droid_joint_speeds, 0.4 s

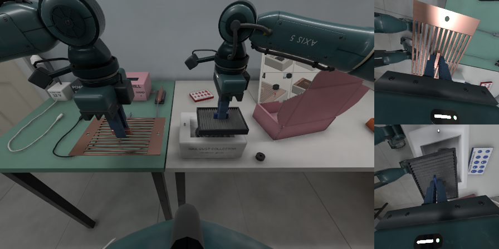R joints 103 29 -86 98 -77 99 -20, 439 -94 145, -1 -1 -100, 100 1 -1, 5. L joints 108 44 -84 119 110 -100 -13, 360 149 161, 0 0 -100, 100 1 0, 11. Torso joints 244. Base. Head 0 42. Camera 113 0 399, 74 0 -67, 0 -100 0

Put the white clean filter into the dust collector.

[-0.05, -0.19, -0.04, -0.28, -0.08, -0.04, -0.11, 1.00, 0.00, 0.00, 0.00, 0.00, 0.00, 0.00, 0.00, 1.00, 0.000, 0.000, 0.000, 0.000, 0.00, 0.00]
